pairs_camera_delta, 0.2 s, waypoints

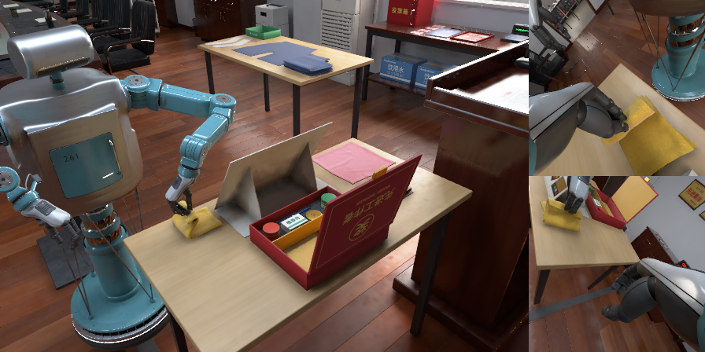R -544 180 1101, 5 84 54, 95 12 -28, 35, tips 15 22 125, 21 72 125, 4 72 125. L -254 110 1302, 25 74 63, 79 -53 31, 0, tips 16 -36 125, 22 -51 126, 7 -50 124. Base. Camera 854, -5 -85 -53

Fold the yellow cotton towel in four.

R: grip=+1 thumb thumb_x=+0 thumb_y=-1 thumb_z=+0 | L: position x=+24 y=+10 z=+24 rotation rx=+1.5 ry=+1.4 rz=-2.4 thumb thumb_x=+4 thumb_y=-38 thumb_z=-21 index index_x=-3 index_y=+24 index_z=-14 middle middle_x=-2 middle_y=+11 middle_z=-6 | base forward=+0 left=+0 turn_left=+0.0
